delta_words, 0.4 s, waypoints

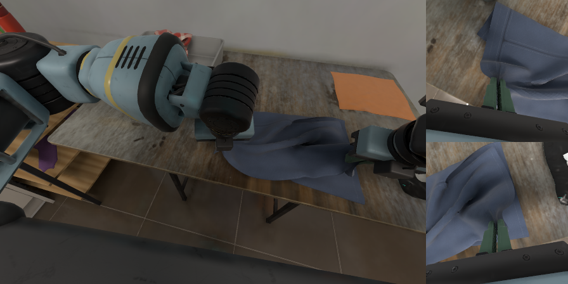R 319 321 183, 13 93 35, 94 0 -34, 5. L 19 339 251, -1 93 37, 100 0 3, 4. Base. Head 9 54. Camera 1176, 0 81 58, 100 0 0

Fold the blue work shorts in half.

R right 7 up 46 away 29 ccw 1 close 1 L up 29 away 40 cw 4 close 1 B500500500 E501500
